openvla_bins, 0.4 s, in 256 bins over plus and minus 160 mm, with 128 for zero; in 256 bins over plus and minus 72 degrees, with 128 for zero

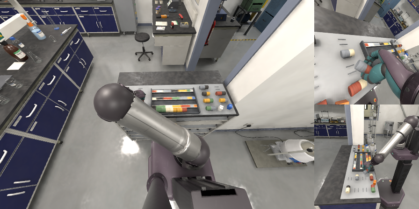R -139 -39 828, -1 50 86, 71 -60 36, 29, tips 15 26 124, 24 70 125, 6 71 125, -10 42 56, -22 42 51. Base. Camera 796, 0 -51 -86

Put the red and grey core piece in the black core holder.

206 136 123 128 155 175 38 128 128 128 128 128 128 128 128 128 128 128 128 128 128 128 128 128 128
